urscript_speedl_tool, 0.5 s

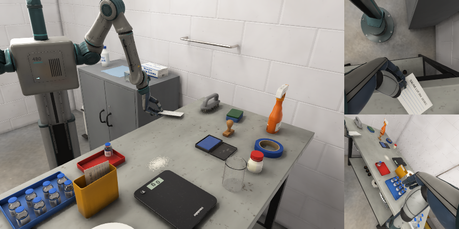R -615 267 693, 0 100 -1, 96 0 -27, 93, tips 15 -10 122, 21 103 119, 4 105 123, -13 105 119, -28 101 98. L -47 580 1198, 86 50 -12, 49 -87 -7, 0, tips 17 -46 119, 22 -59 121, 8 -55 123, -13 -54 119, -28 -57 108. Camera 591, 1 45 89, 100 -2 0

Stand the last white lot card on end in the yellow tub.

speedl(in_tool([0.000, 0.000, 0.000, 0.00, 0.00, 0.00]), a=5) # right
rq_move(0) # right
set_thumb([0.000, 0.000, 0.000]) # right
set_index([0.000, 0.000, 0.000]) # right
set_middle([0.000, 0.000, 0.000]) # right
set_ring([0.000, 0.000, 0.000]) # right
set_little([0.000, 0.000, 0.000]) # right
speedl(in_tool([-0.051, 0.137, 0.010, 0.04, 0.17, -0.39]), a=5) # left
rq_move(255) # left
set_thumb([0.000, 0.000, 0.000]) # left
set_index([0.000, 0.000, 0.000]) # left
set_middle([0.000, 0.000, 0.000]) # left
set_ring([0.001, -0.002, 0.002]) # left
set_little([0.000, 0.002, 0.001]) # left
